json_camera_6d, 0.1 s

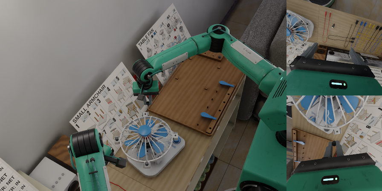R 21 29 1393, 10 63 77, -99 6 8, 13. L -130 261 970, 11 64 76, -47 71 -52, 110. Base. Camera 1322, -10 -64 -76
{"right": {"position": [0.021, 0.029, 1.393], "rotation": [-0.003, 0.771, -0.636, -0.995, 0.062, 0.080], "gripper": 0.013}, "left": {"position": [-0.130, 0.261, 0.970], "rotation": [0.874, 0.306, -0.376, -0.473, 0.708, -0.524], "gripper": 0.110}, "base": [0.000, 0.000, 0.000]}

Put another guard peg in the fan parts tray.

{"right": {"position": [0.046, -0.004, 1.413], "rotation": [-0.038, 0.773, -0.633, -0.994, 0.036, 0.104], "gripper": 0.000}, "left": {"position": [-0.130, 0.261, 0.969], "rotation": [0.875, 0.307, -0.376, -0.473, 0.708, -0.525], "gripper": 0.110}, "base": [0.000, 0.000, 0.000]}
